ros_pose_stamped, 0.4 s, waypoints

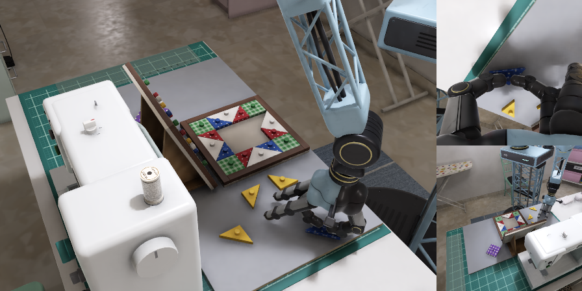R 152 396 36, 8 1 -100, 99 15 8, 6, tips 0 -17 158, 30 118 163, 0 12 160, -30 117 163. Camera 7 1019 863, 41 -60 -69, -84 -55 -2
pose: {position: {x: 0.1522, y: 0.3961, z: 0.0357}, orientation: {x: 0.651, y: 0.758, z: 0.031, w: 0.027}}
gripper: {position: 0.0060}
thumb: {thumb_x: 0.0000, thumb_y: -0.0173, thumb_z: 0.1578}
index: {index_x: 0.0303, index_y: 0.1177, index_z: 0.1631}
middle: {middle_x: 0.0000, middle_y: 0.0120, middle_z: 0.1600}
ring: {ring_x: -0.0303, ring_y: 0.1173, ring_z: 0.1635}

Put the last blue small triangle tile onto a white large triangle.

pose: {position: {x: 0.1523, y: 0.3967, z: 0.0388}, orientation: {x: 0.651, y: 0.758, z: 0.031, w: 0.027}}
gripper: {position: 0.0000}
thumb: {thumb_x: 0.0000, thumb_y: -0.0145, thumb_z: 0.1569}
index: {index_x: 0.0303, index_y: 0.1151, index_z: 0.1652}
middle: {middle_x: 0.0000, middle_y: 0.0082, middle_z: 0.1588}
ring: {ring_x: -0.0303, ring_y: 0.1160, ring_z: 0.1644}
